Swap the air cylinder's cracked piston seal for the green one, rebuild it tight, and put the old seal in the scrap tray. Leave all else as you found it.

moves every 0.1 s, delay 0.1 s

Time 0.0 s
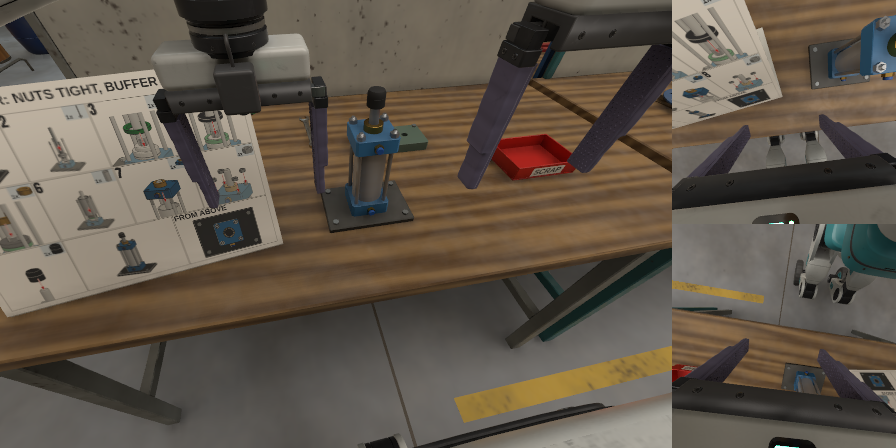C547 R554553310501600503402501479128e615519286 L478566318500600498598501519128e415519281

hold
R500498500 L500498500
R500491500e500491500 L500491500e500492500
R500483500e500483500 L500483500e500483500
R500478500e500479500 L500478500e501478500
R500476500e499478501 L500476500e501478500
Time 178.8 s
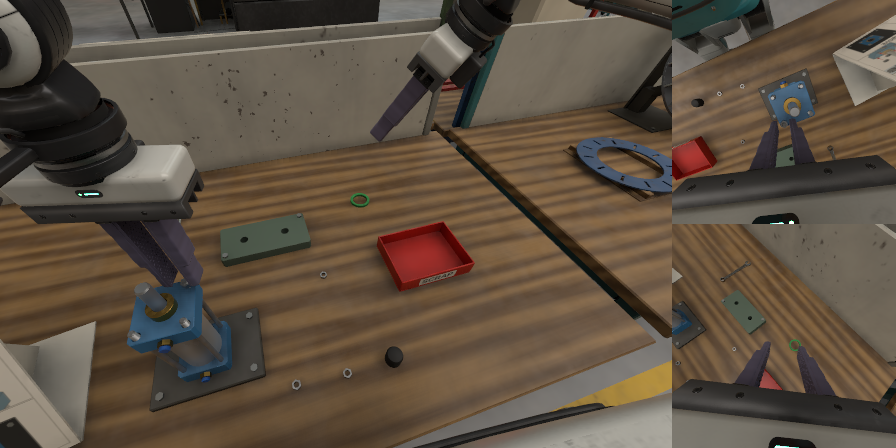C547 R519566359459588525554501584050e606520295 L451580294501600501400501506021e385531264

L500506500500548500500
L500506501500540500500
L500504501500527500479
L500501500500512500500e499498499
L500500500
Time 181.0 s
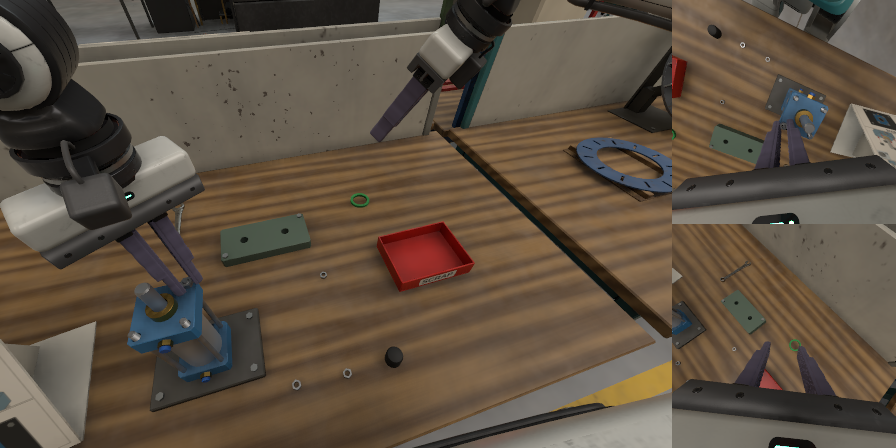C547 R519567359459588525554501584050e606520295 L451583293499600502441501420012e384529262

L501501500499447500500e501491499
L501501500500446500500
L501501501500446500500
L501501501500447500500
L501501501500447500500
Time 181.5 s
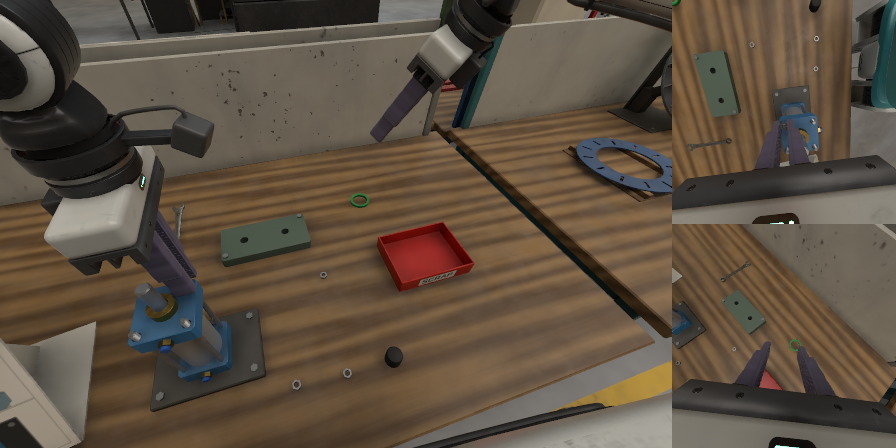C547 R519567359459588525554501584050e606520295 L452583293498600500538501408012e384526261

L501501501500447500500e499492497
L501501502501446500500
L501501502501448500500
L501501502501456499500
L500501502500466499515e500495498
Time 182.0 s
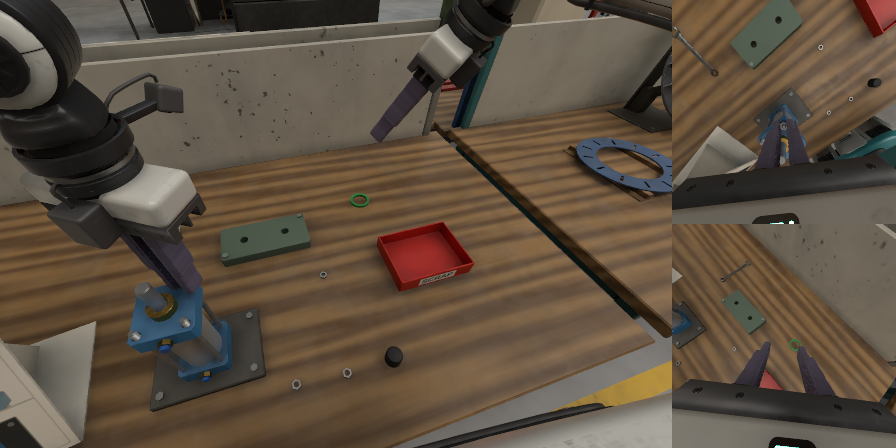C547 R519567359459588525554501584050e606520295 L453583294499600498599501484012e385522261

L500501502500481500509
L500501502501494500500
hold
hold
hold
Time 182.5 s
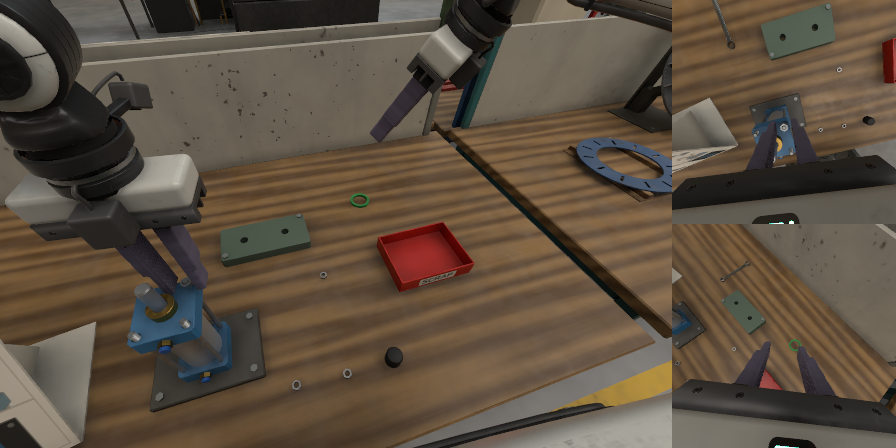C547 R519567359459588525554501584050e606520294 L452583294499600498599501516027e385521260

L500499500500500500500
hold
L500500501500502500500
L500499500500514500500
L500496500500528500500
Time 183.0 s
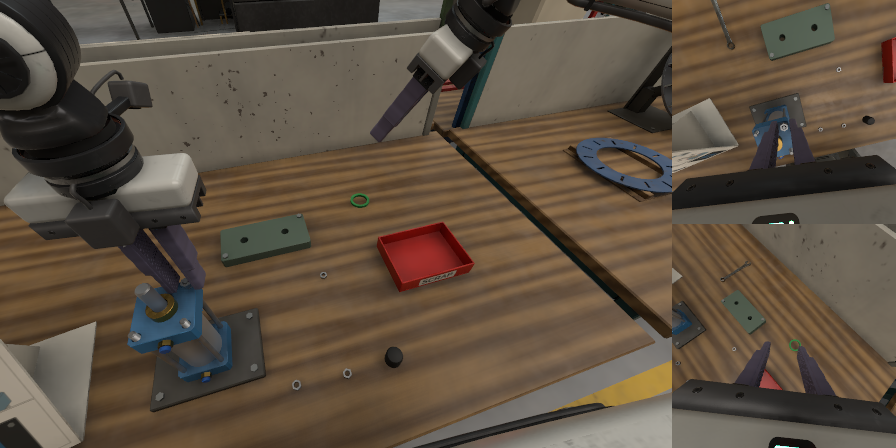C547 R519567359459588525554501584050e606520295 L452583294500600499599501515021e385521260

L500494500500540500500
L500494500500549500500e501501501
L500496500500553500500
L500499500500553500500
L500500500500553500500
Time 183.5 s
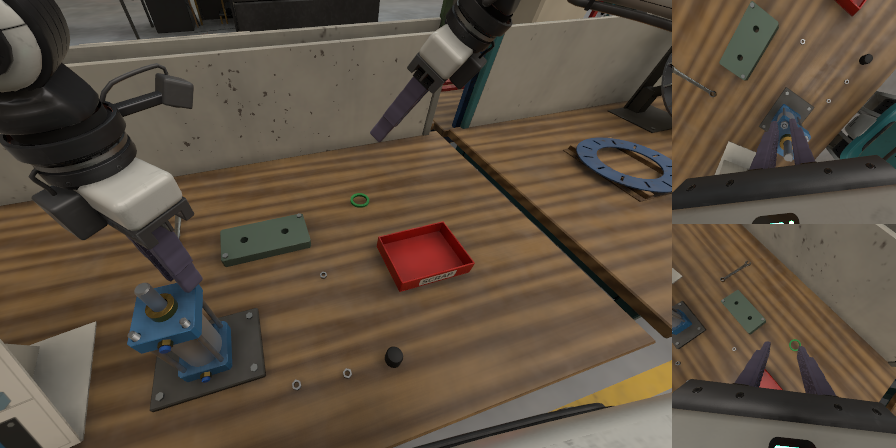C547 R519567359459588525554501584050e606520295 L453580294499600499581500441021e385522260

L500500500500554500500
L501500500500554500500e500505502
L501500500501553500500
L500500500501553500500
L499500499500553501500
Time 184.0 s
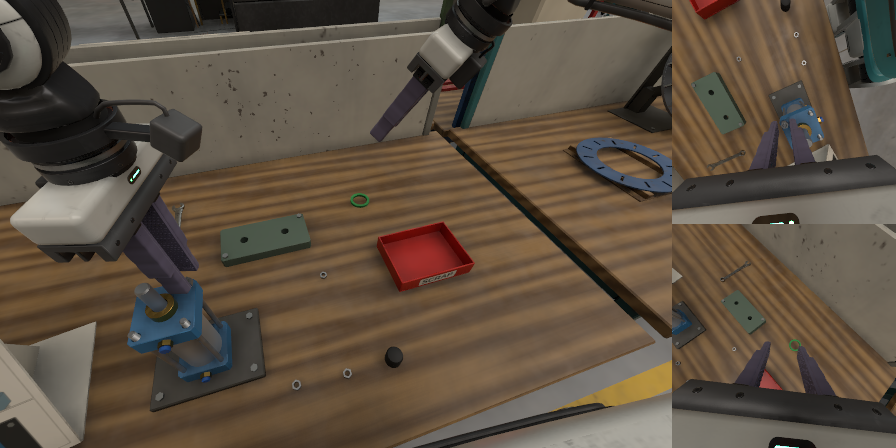C547 R519567359459588525554501584050e606520295 L452580293499600501491501400021e385527262

L500500500500553501500e500505502
L500500500500554500500
L500500500500554500500
L500500500500553500500e501505502
L500500500500553500500e498497498
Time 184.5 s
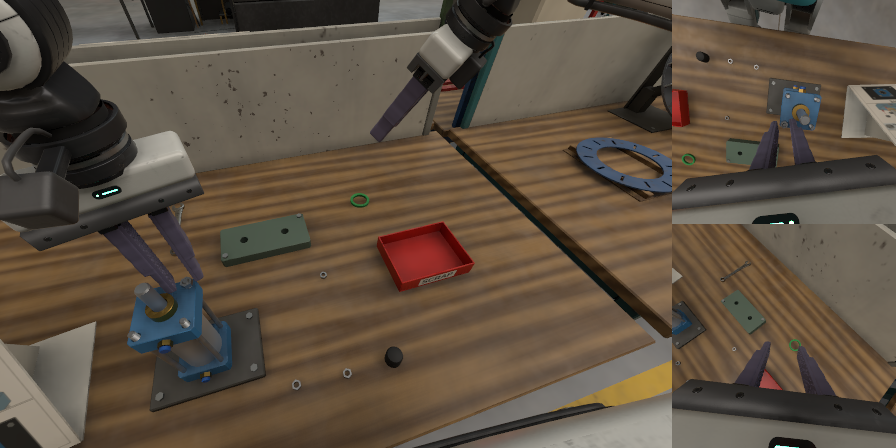C547 R519567359459588525554501584050e606520295 L451580293500600501410500456021e385531263

L500501500500553500500e498493497
L500504500500553500500
L500506500500552500500
L500506500500545500500
L500504501500534500479
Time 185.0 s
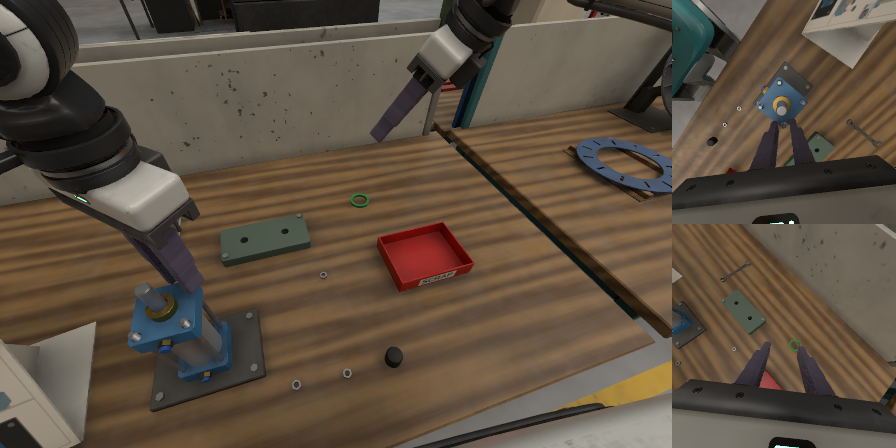C547 R519567359459588525554501584050e606520295 L451582294501600501415500553021e385532263

L500503501500519500500e500501500
hold
hold
hold
hold
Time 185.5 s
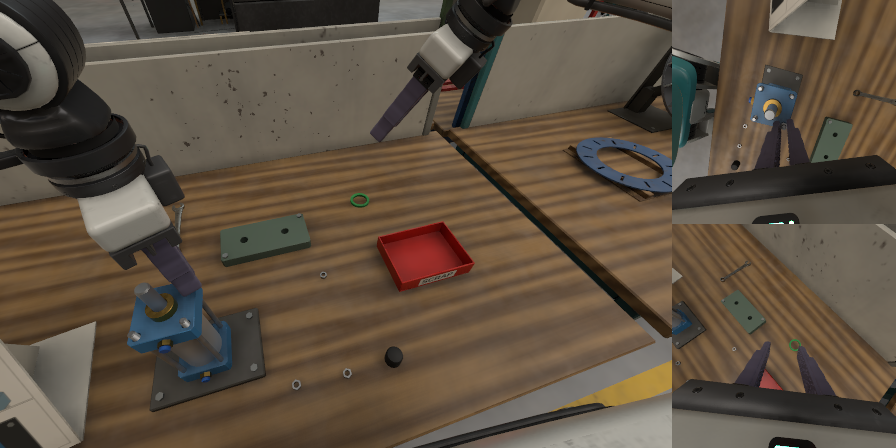C547 R519567359459588525554501584050e606520295 L451583295501600500437501578012e385533264

L499500500500498500500
L499499500500486500500
L499499500500472500500
L499499500500460500500
L499500500500451500500e499494498
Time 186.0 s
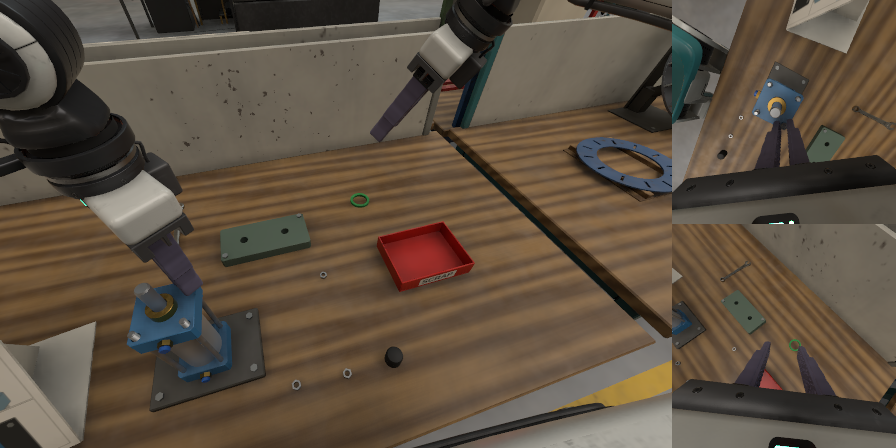C547 R519567359459588525554501584050e606520294 L451583294501600501417501556012e385533263

L499500500500447500500
L500500500500447500500
L500499500500447500500e500492498
L500499500500447500500
L500499500500446500500
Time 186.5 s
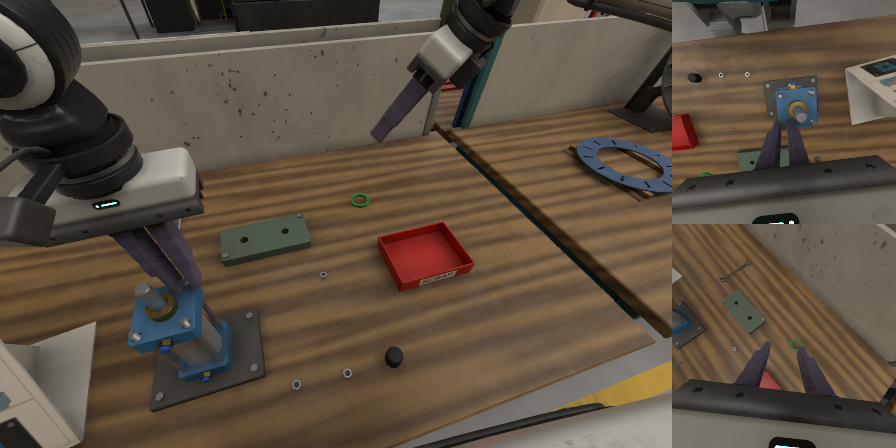C547 R519567359459588525554501584050e606520295 L451583293500600502409501459012e385529262

L500500500500446500500e500492498
L500500500500447500500
L501500500500447500500
L501500500500446500500e501492499
L501500501500446500500
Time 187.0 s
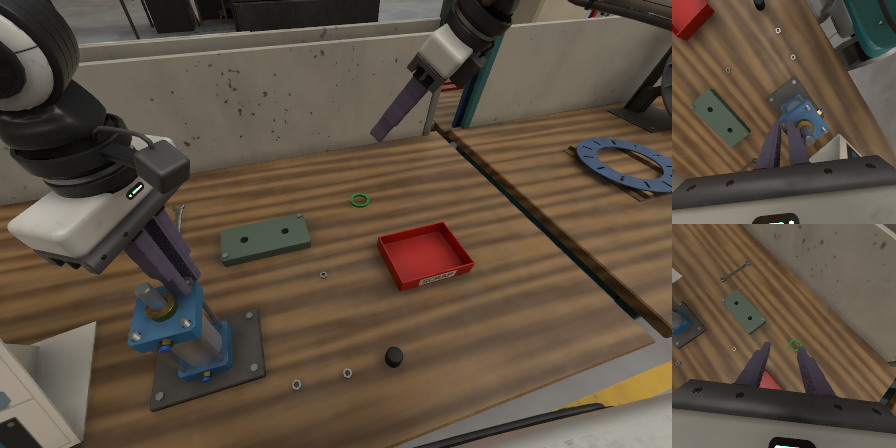C547 R519567359459588525554501584050e606520295 L452583293499600501488501401012e384526261

L501500501500447500500
L501500501500447500500e501492498
L501500501500447500500
L501500502501447500500
L501500502501446500500
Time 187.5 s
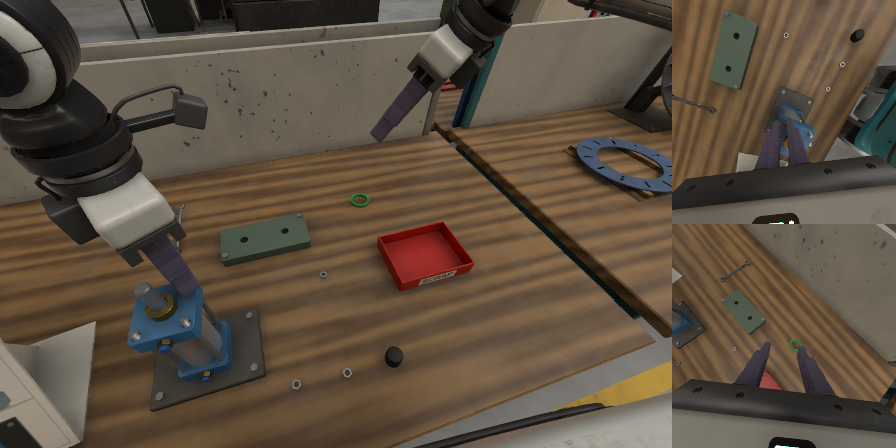C547 R519567359459588525554501584050e606520295 L452583293498600499578501438012e385522260

L501500502501448500500e501491498
L500500502501456500500
L500500502501466500500
L500500502500480500500
hold
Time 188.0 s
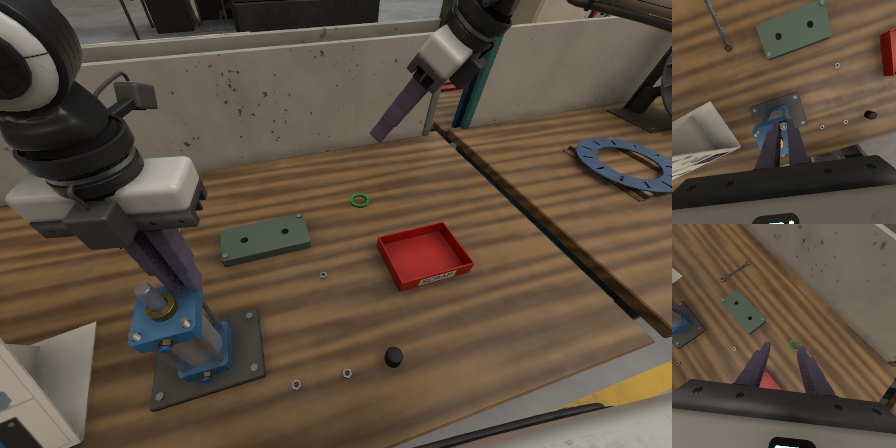C547 R519567359459588525554501584050e606520295 L453583294499600498599501514012e385518259

hold
L500500500500500500500
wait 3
L500500500500500500514
L500500500500500500509
hold
hold
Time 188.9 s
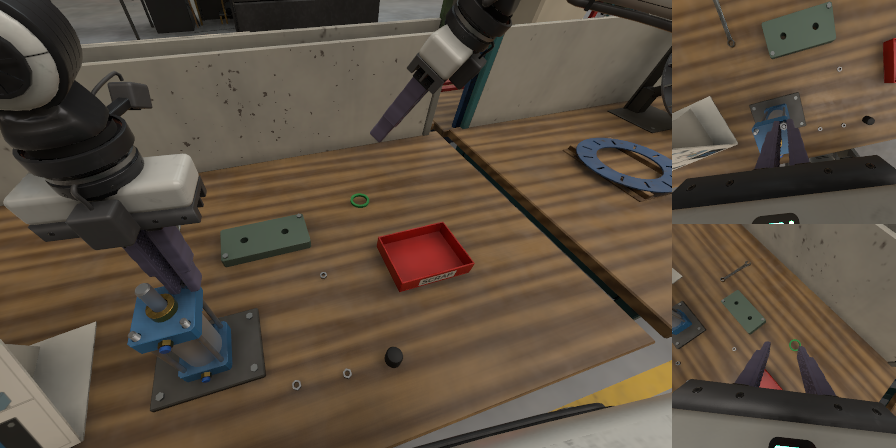C547 R519567359459588525554501584050e606520295 L453583294499600498599501517012e385518259

hold
hold
L500500500500501500500
L500499501501512500500
L499497502501525500500
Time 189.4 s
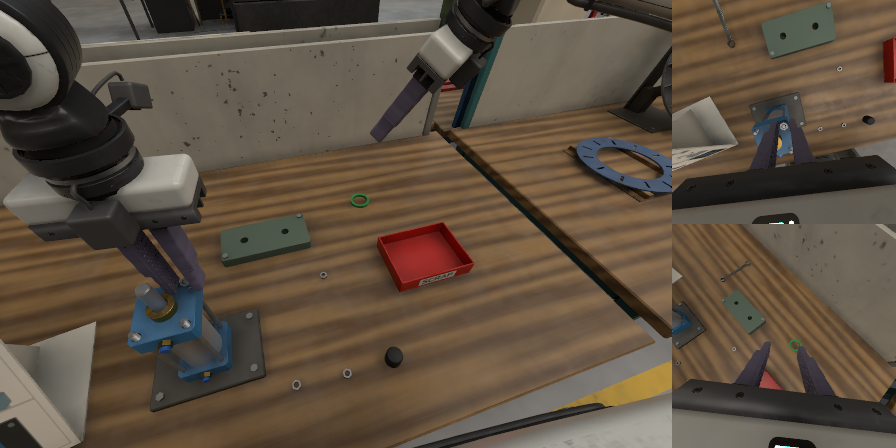C547 R519567359459588525554501584050e606520295 L453583294499600498599501516021e385518259

L499495501500538500500
L500494501500548500500e500503501
L500495501500552500500e500505502
L500497500500554500500e501506503
L500500500500554500500
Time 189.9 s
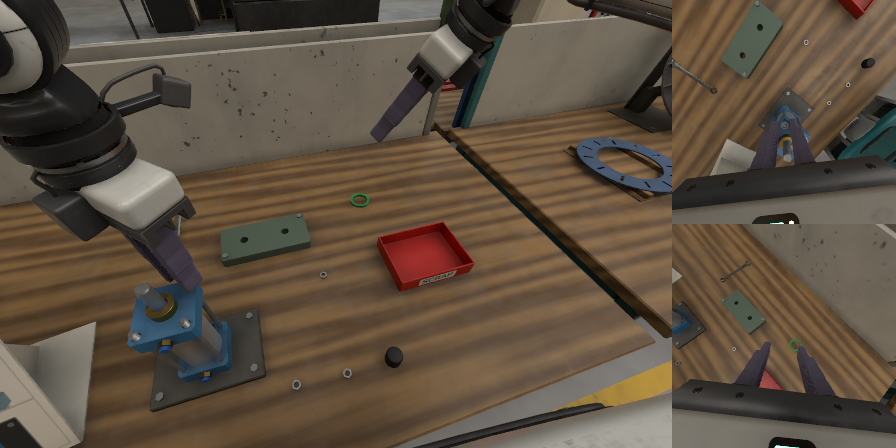C547 R519567359459588525554501584050e606520295 L452580294499600499583501445021e385521260

L500501500500553500500
L500501500500553500500
L500500500500554500500e501504502
L501500500500554500500
L501500500501553500500
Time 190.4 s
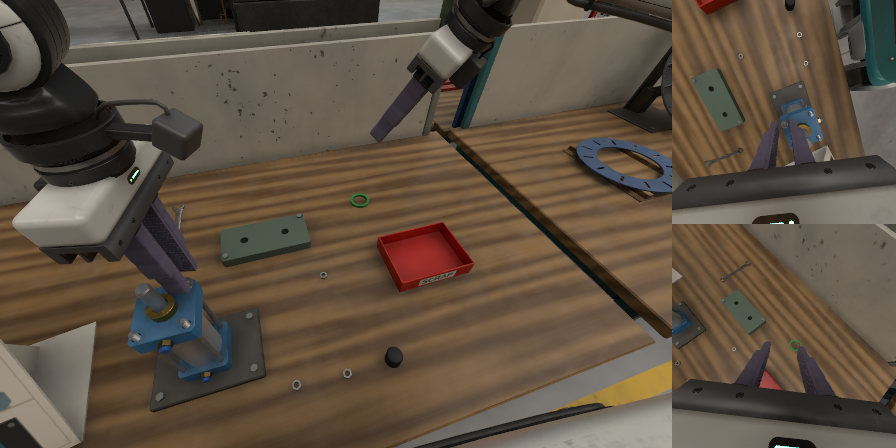C547 R519567359459588525554501584050e606520295 L452580293499600500495500400021e385525261

L500500500501553500500
L499500499500553500500e500504501
L500500499500554500500
L500500500500554500500
L500501500500553500500
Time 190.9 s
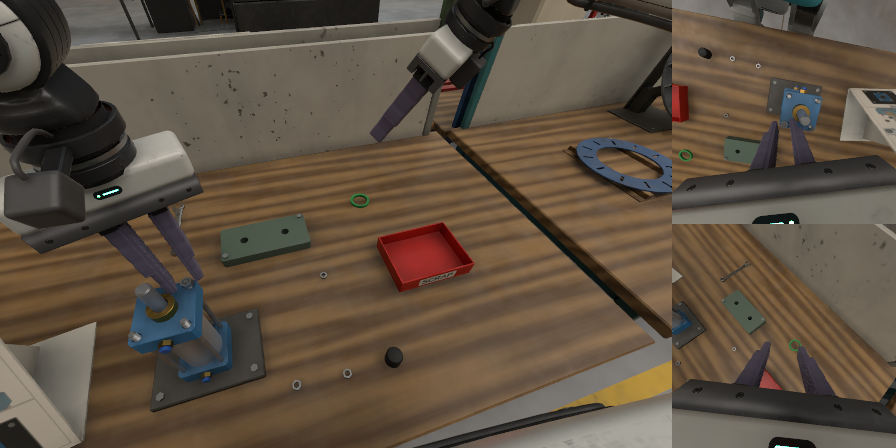C547 R519567359459588525554501584050e606520295 L451580293500600501412501452021e385529262

L500501501500553500500
L500503500500553500500e500505501
L500505500500553500500
L500505500501546500500
L500505500500537500479
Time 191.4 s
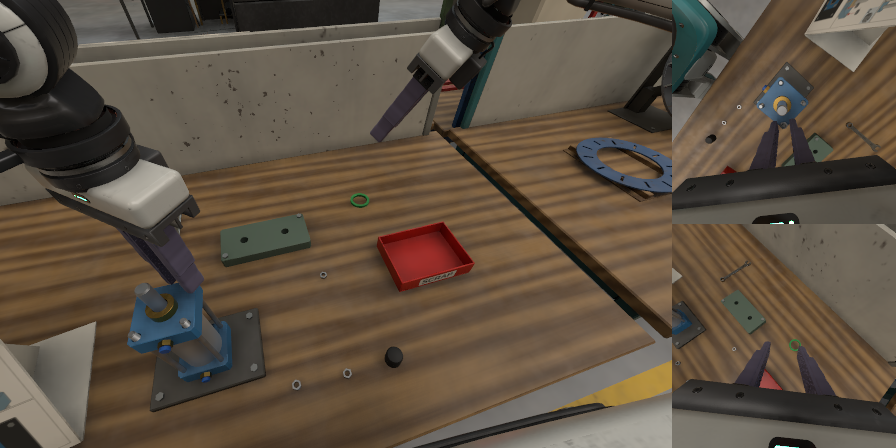C547 R519567359459588525554501584050e606520295 L450582294501600500413501550021e385533264

L499503500500522500500
L500501500
L500500500500501500500
hold
hold
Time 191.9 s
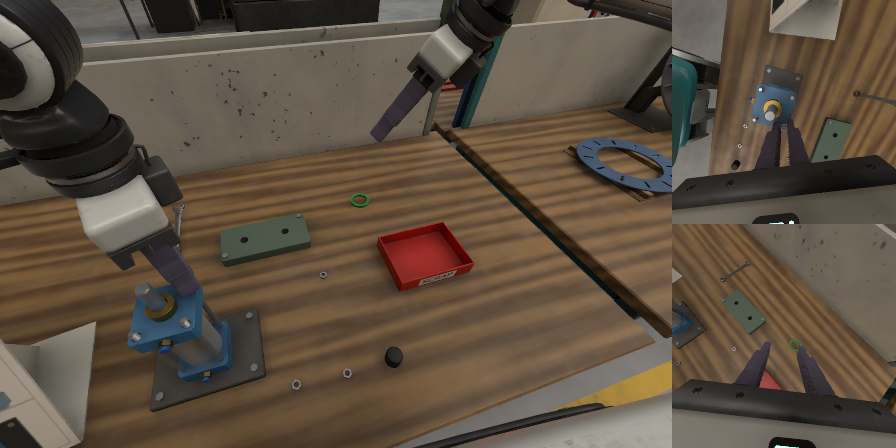C547 R519567359459588525554501584050e606520295 L451583294501600500437501578012e385535264

L500500501500499500500
L500500501500488500500
L500500501500474500500e498495498
L500499501500460500500
L500500501500449500500
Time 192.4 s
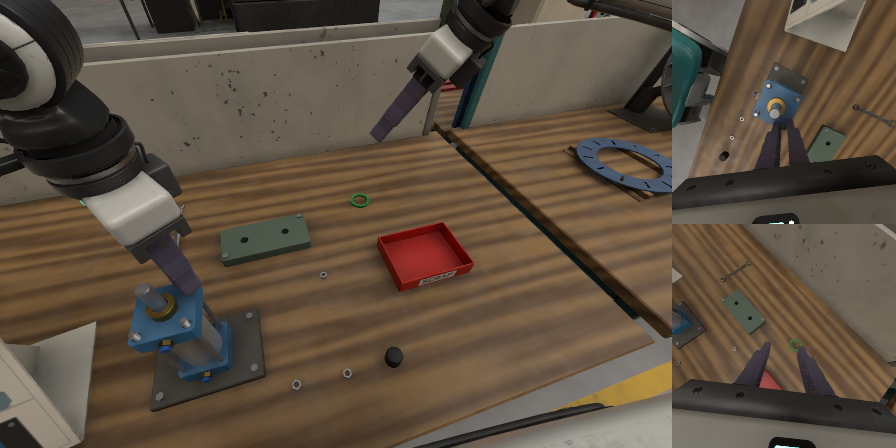C547 R519567359459588525554501584050e606520295 L451583294502600500418501558012e385534264

L500500501500445500500
L500500501500444500500e498492497
L500499501500444500500
L500499501500444501500
L500499501500444501500
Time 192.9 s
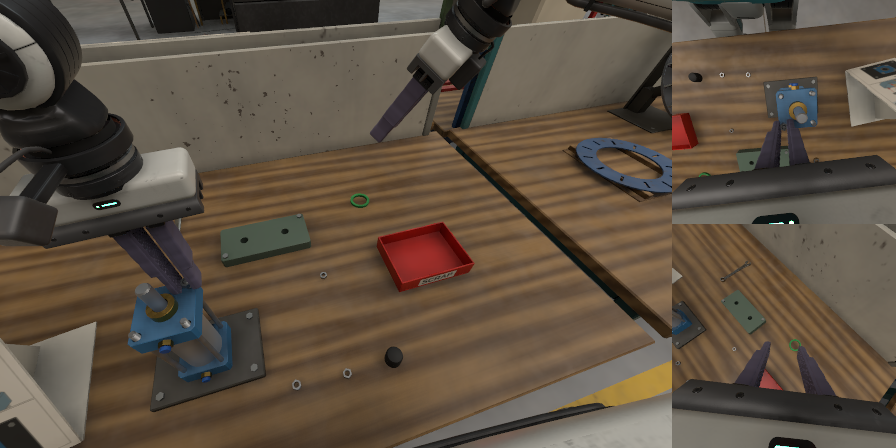C547 R519567359459588525554501584050e606520295 L451583293500600501409501458012e385531263

L500499501501444501500e498491497
L500499501501444500500
L500500501500444500500
L500499501500444500500e501490498
L500499501500444500500
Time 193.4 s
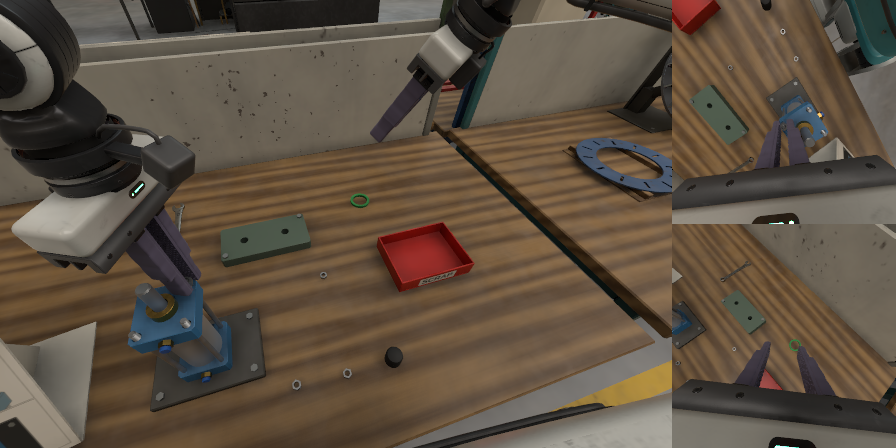C547 R519567359459588525554501584050e606520295 L452583293499600501494500400012e384528262

L500499501500444500500
L500499501500444501500
L500499501500444501500e502490499
L500499501500444500500
L500499501500444500500
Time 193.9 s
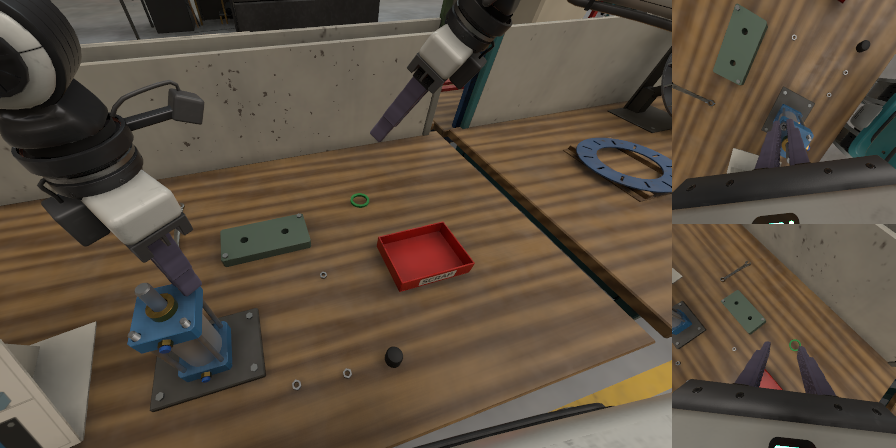C547 R519567359459588525554501584050e606520295 L453583293499600499585501448012e385523261

L500499501500444500500
L500499501500444500500e501489497
L500499501500444500500
L500499501501444500500
L500499501500444500500
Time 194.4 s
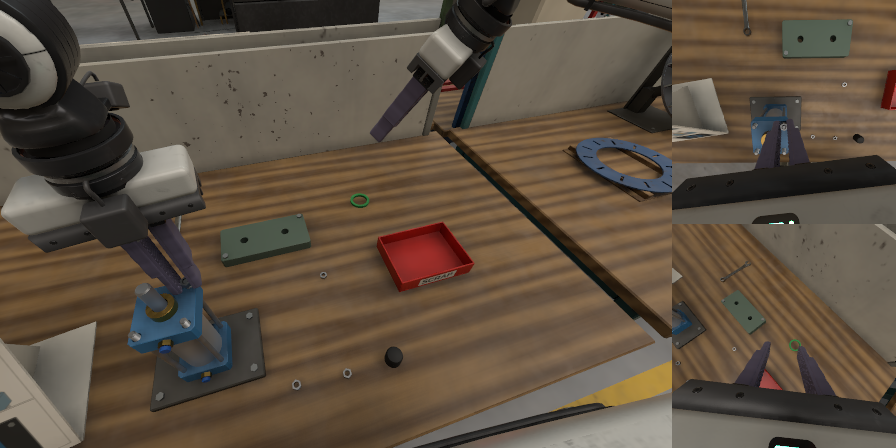C547 R519567359459588525554501584050e606520295 L452583295500600498587501550012e385519259

L500499501500451500500e502489497
L500499500500462500500
L500499500501477500500
hold
L500500500
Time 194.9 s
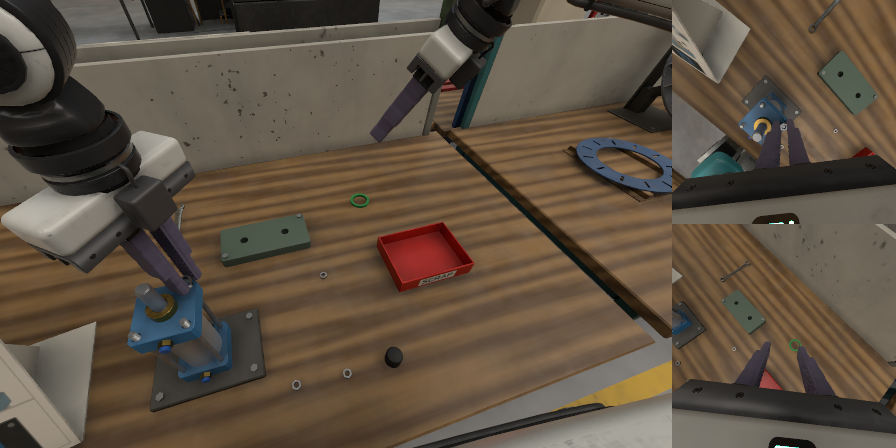C547 R519567359459588525554501584050e606520295 L452582295501600499534500594012e385515258

hold
L500499500
L500494500
L501488500
L507486501500506500500
L516488502500513501500
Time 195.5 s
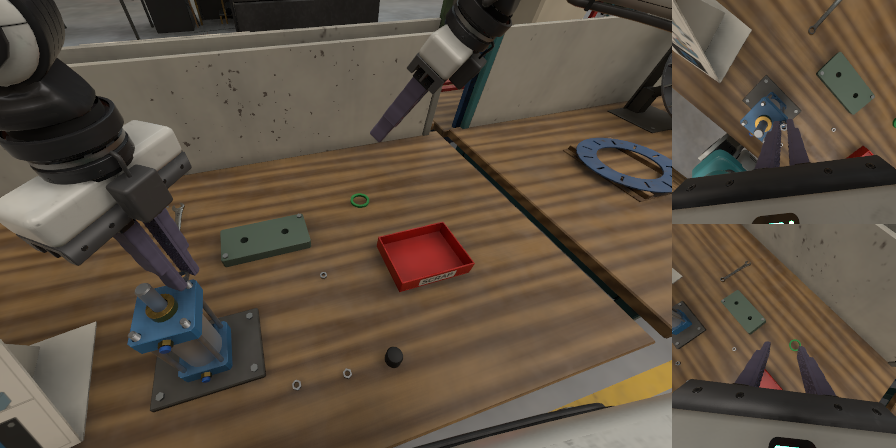C547 R519567359459588525554501584050e606520295 L452579295501600499535500594012e386514258

L531493503499524501500
L545498505499536500500
L552505507500543499500
L554512507501545499500e543505531
L553523508501545499500
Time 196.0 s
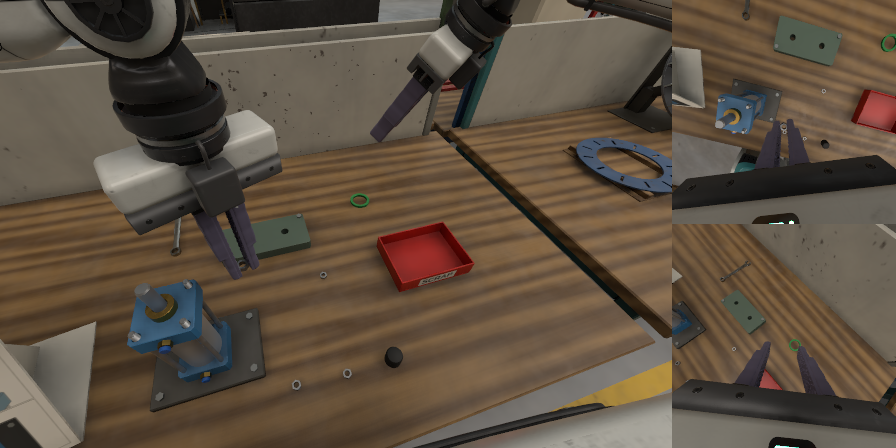C547 R519567359460588525554501584050e606520295 L474578297500600498583501556012e400513271

L552533510501543499500
L549539509500541499500
L548541507501540499500
L547541506501540499500e543524514
L546541506501539499500
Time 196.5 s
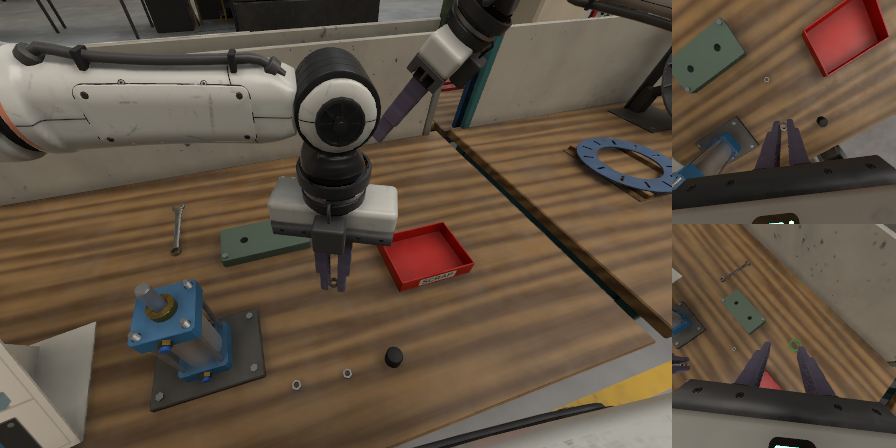C547 R519567359460588525554501584050e606520295 L503597301499600498598501478012e426524285

L541543506501535499500
L534546506501529499500
L522544505501519499500
L509539503501509499500
L502529502e505512500
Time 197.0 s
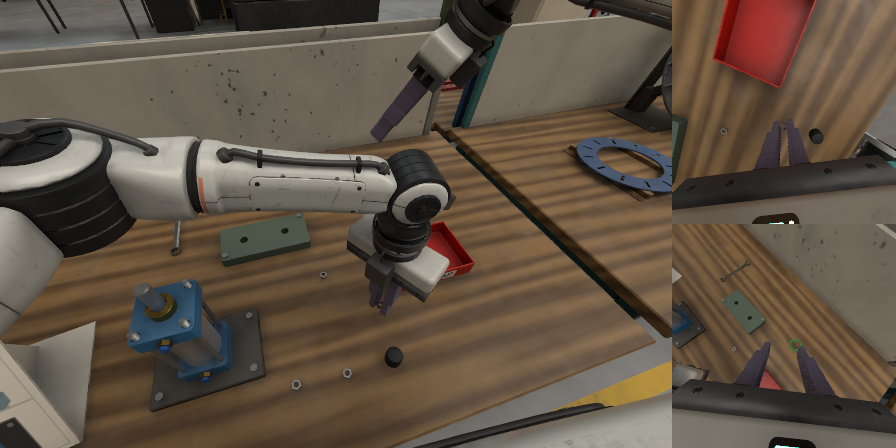C547 R519566359459588525554501584050e606520295 L521620302498600499573500432012e447539288

L500518501
L500509501
L499505500500500500500
hold
hold
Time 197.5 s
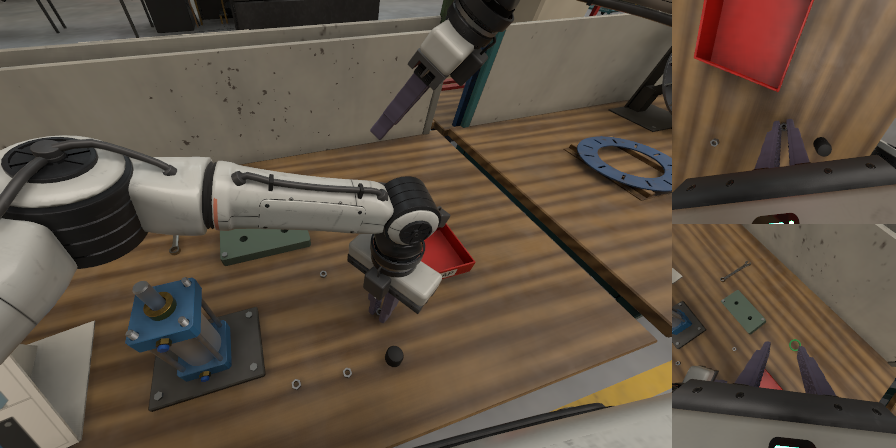C547 R519566359459588525554501584050e606519295 L521627303499600499572500431012e448542288

hold
L500500500500500500515
L500500500500500500511
hold
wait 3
L500497500
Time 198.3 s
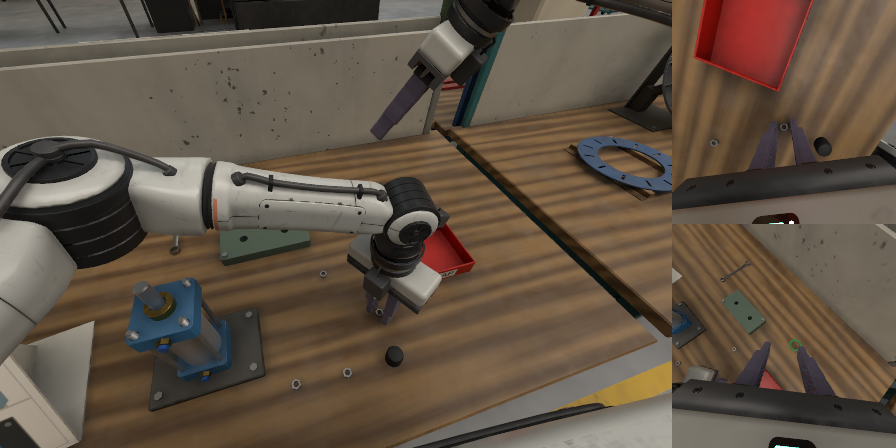C547 R519566359459588525554501584050e606519295 L521627303499600499572500431023e448543288

L500491501
L499480500
L496464498500498500500
L489452496500495500540
L476448495500490501540e475469498
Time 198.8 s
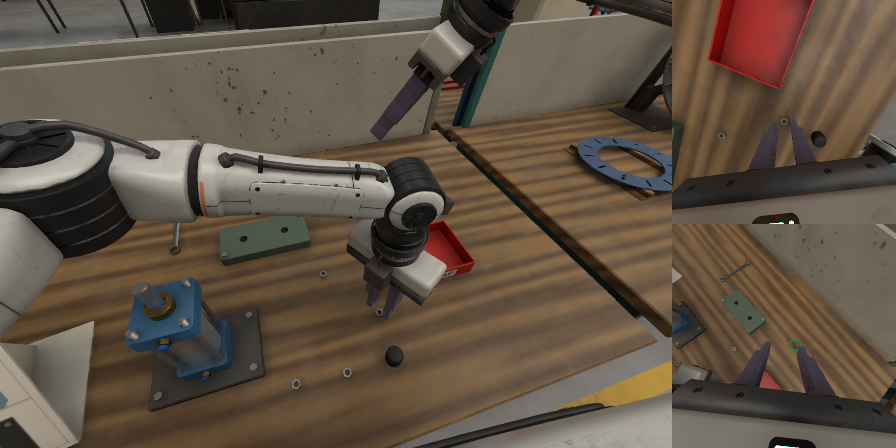C547 R519566359459588525554501584050e606519294 L520617303499600500573500432023e446538288

L465450493499486501540e465467495
L458453491499484500540
L456456490499483500540
L456457488499482501540
L456457488499481501531
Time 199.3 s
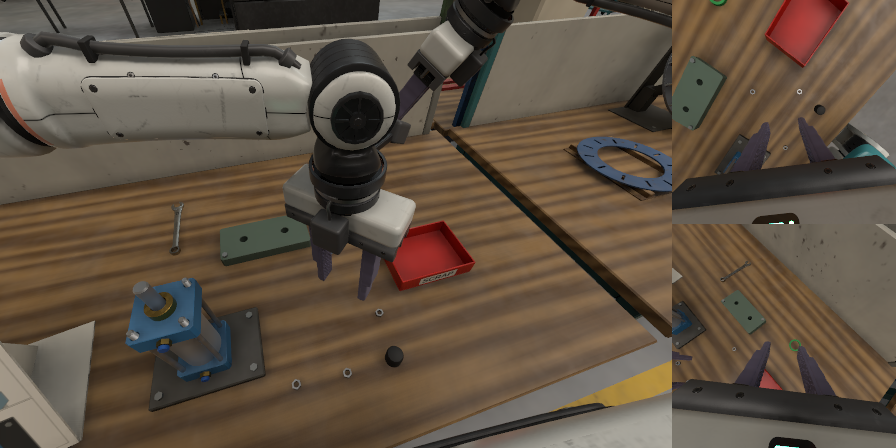C547 R519566359459588525554501584050e606519295 L501590299500600500588500453063e426522285

L454457489499481501500
L452461488499480501500e459479473
L449469487499479500500e458484469
L447479486499478500500e456493467
L444492485499477501500e455501465
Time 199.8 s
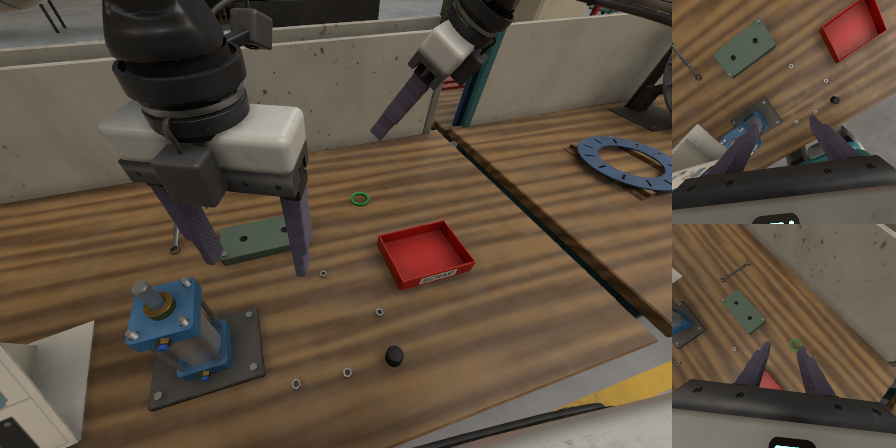C547 R519566359459588525554501584050e606519295 L476568293500600500599500488094e402511271

L446506486498478501500e458509465
L453519489498481501500
L466527493499486501500
L482527496500492501500
L493521498500496501500
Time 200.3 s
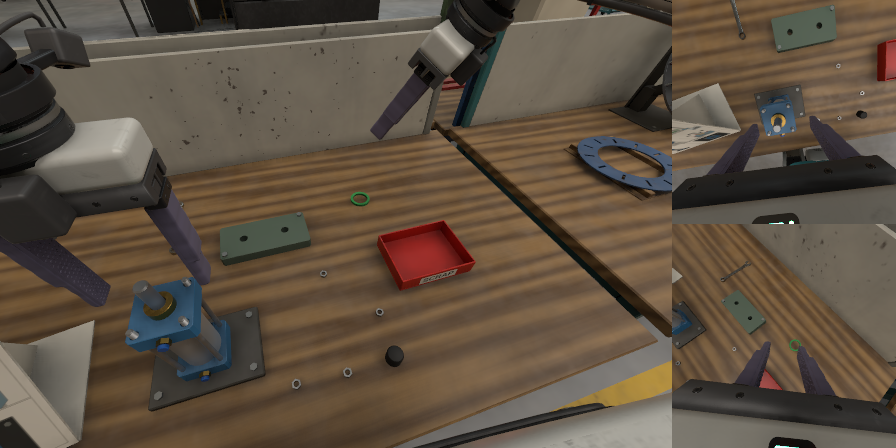C547 R519565359459588525554501584050e606519295 L450573287500600499597500525094e382516254

L498512500
L500505500
hold
L500500500
hold
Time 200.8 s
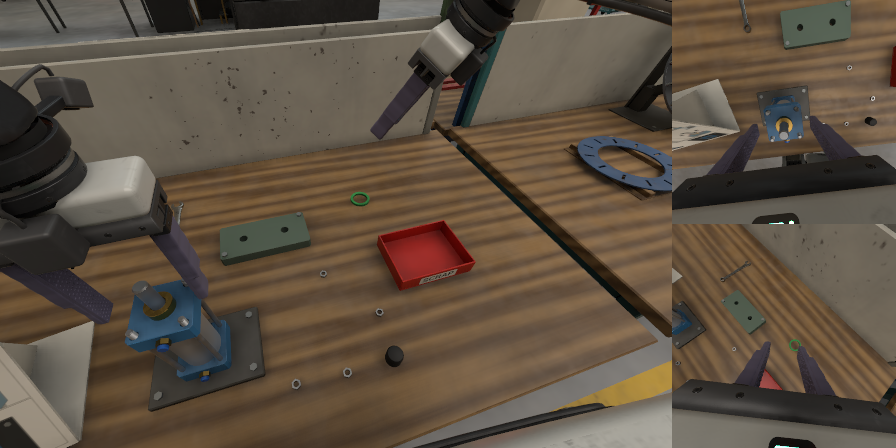C547 R519565359459588525554501584050e606519295 L448579286499600499596501528094e380519253

hold
L500506500
L501513499
L501518499500501499500
L500518500
L499513500
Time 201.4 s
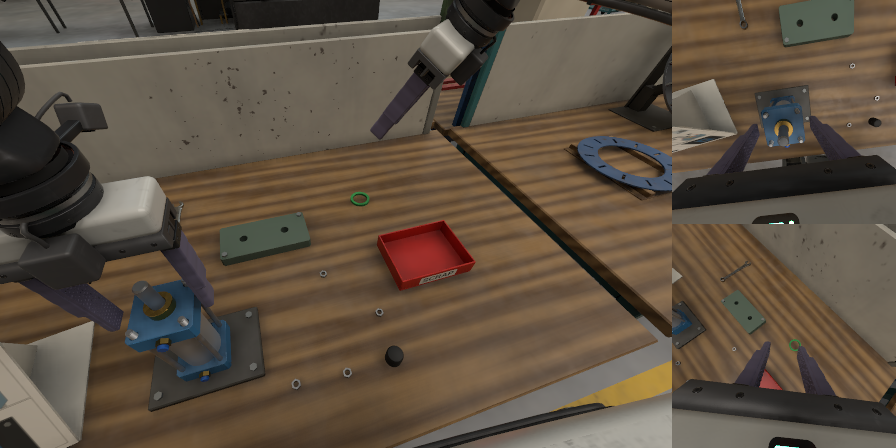C547 R519565359459588525554501584050e606519295 L448585286500600499596500528094e379522253

L500506499
L500502500
hold
hold
L500500500500500500461
hold
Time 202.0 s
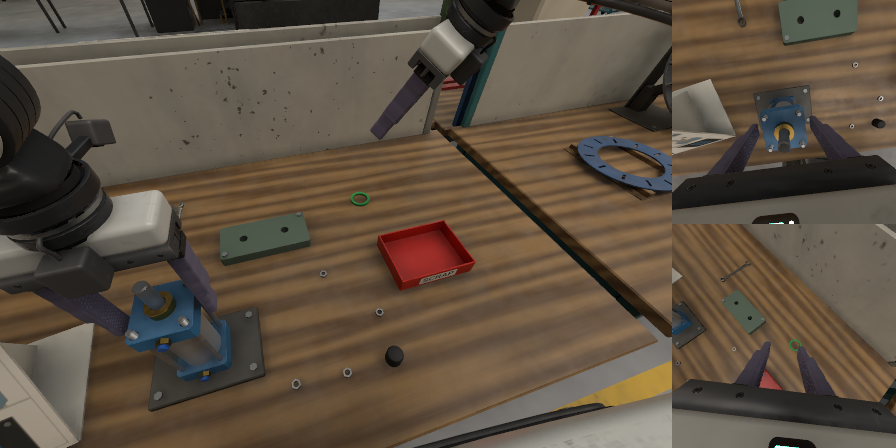C547 R519565359459588525554501584050e606519295 L448588286500600499596500527094e379524253

hold
hold
hold
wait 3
L501492500
L501483500
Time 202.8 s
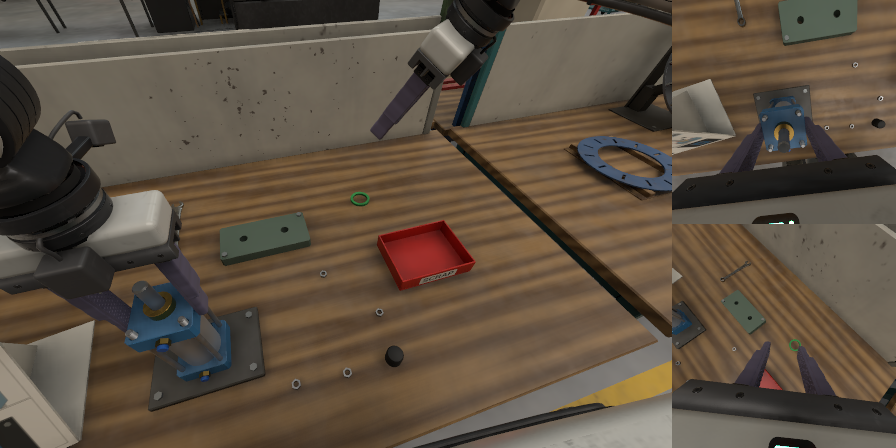C547 R519565359459588525554501584050e606519295 L448588286500600499596500527072e379524253

L501469500e504483498
L501457500e505477496
L501448500
L502448499
L506461501
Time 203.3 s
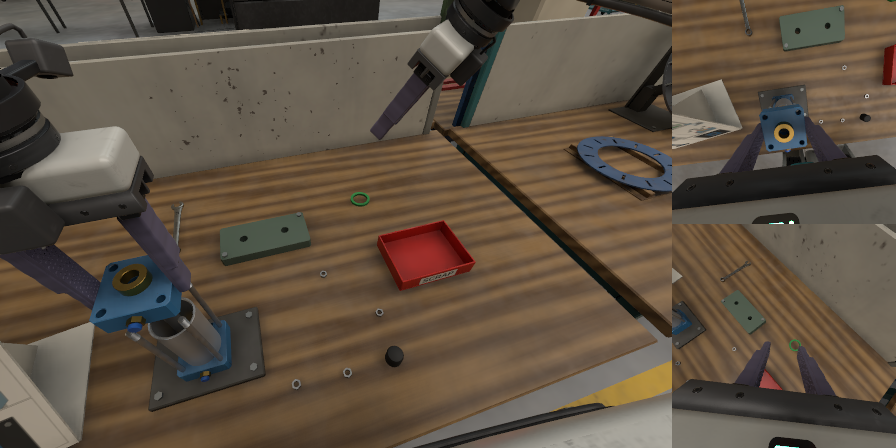C547 R519566359459588525554501584050e606519295 L448570286500600499596501527072e381515252

L512479505
L525502509
L538521512
L545534514
L547539514500500500500e535505534
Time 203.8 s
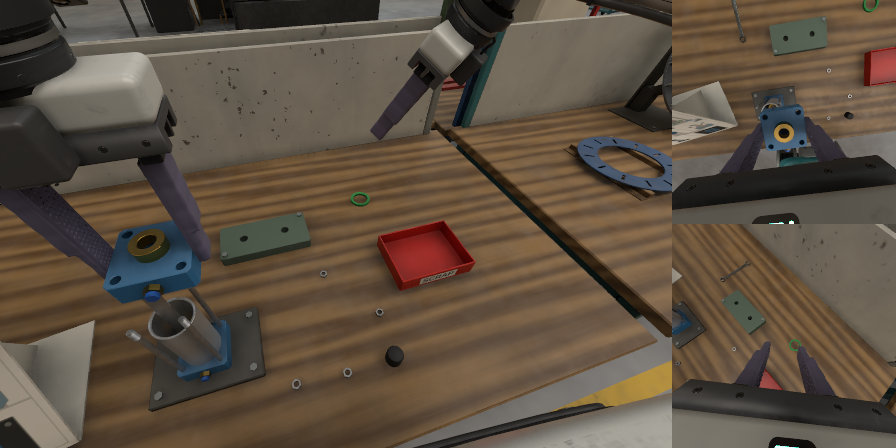C547 R519566359460588525554501584050e606519295 L462565290499600498596501527072e394510264

L546541514e537508532
L546542514e538513530
L544542514e539515527
L542541515
L534543512501499499500
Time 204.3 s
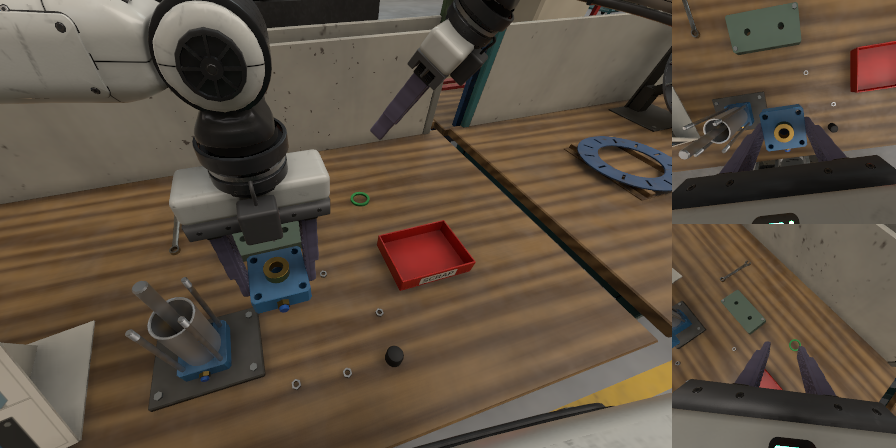C547 R519566359460588525554501584050e606519294 L484586297499600498596502527072e411515278

L525546508
L512547505
L502545502
L499540502500500499500e503521504
L500534502e504517503
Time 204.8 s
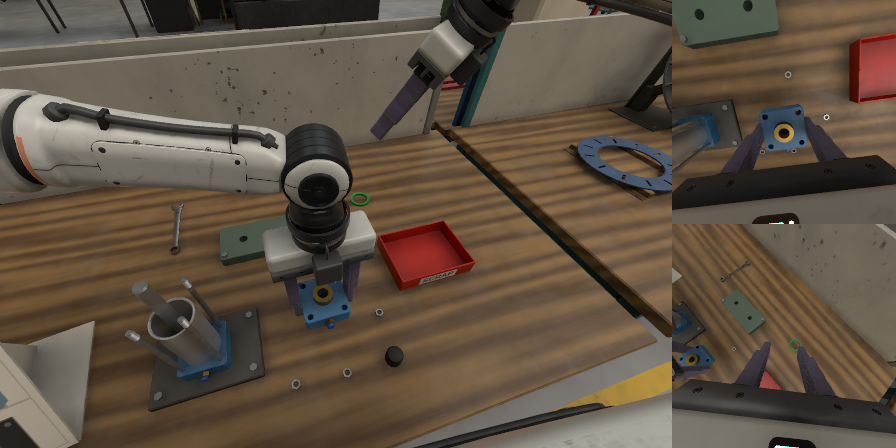C547 R519566359459588525554501584050e606519294 L495612301499600498596501528072e423529285

L500524501e504512502
L500515500
L499507500
L500503500
L500501500
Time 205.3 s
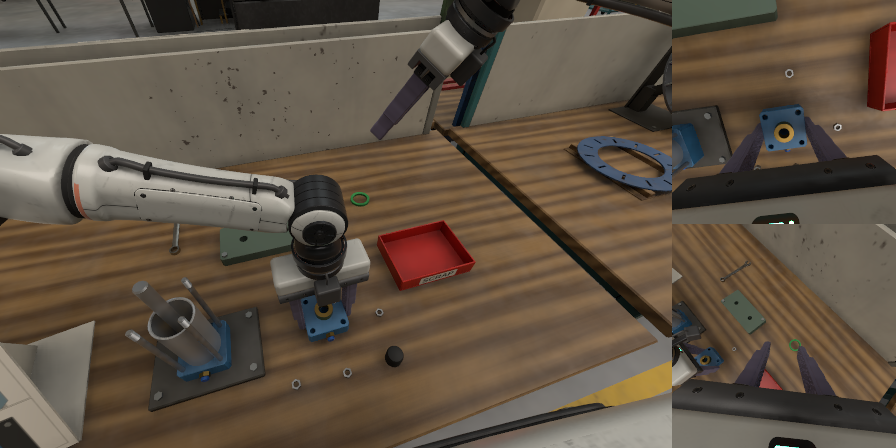C547 R519566359459588525554501584050e606519294 L495624301500600498596501528072e424535286

hold
hold
L500499500
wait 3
L500500500500500500517
hold
hold
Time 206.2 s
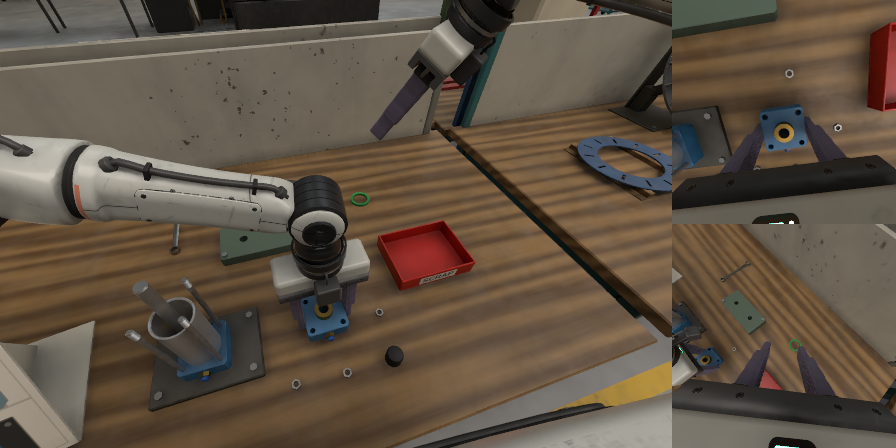C547 R519566359459588525554501584050e606519295 L495624302500600498596501528072e424535286

hold
hold
hold
L500497500
L501490500
L501479500
